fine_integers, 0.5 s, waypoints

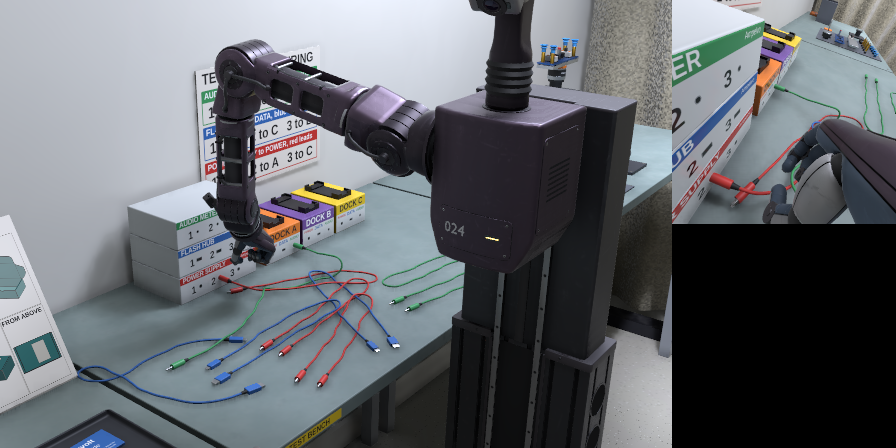R 16 -581 929, 7 -40 -92, -99 8 -11, 7, tips 15 25 90, 15 53 92, 5 37 62, -8 34 56, -18 33 50. Base. Camera 1130 559 1642, -72 -58 -37, -63 78 1
1555,-58074,92908,19294,-21334,5071,721,1455,2519,9014,1467,5333,9158,540,3667,6195,-805,3396,5568,-1789,3251,4985,0,0,0

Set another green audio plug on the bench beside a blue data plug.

1689,-58087,92896,19294,-21336,5067,705,1403,2469,9066,1459,5305,9154,537,3627,6160,-806,3398,5583,-1735,3261,4981,-4032,2498,399
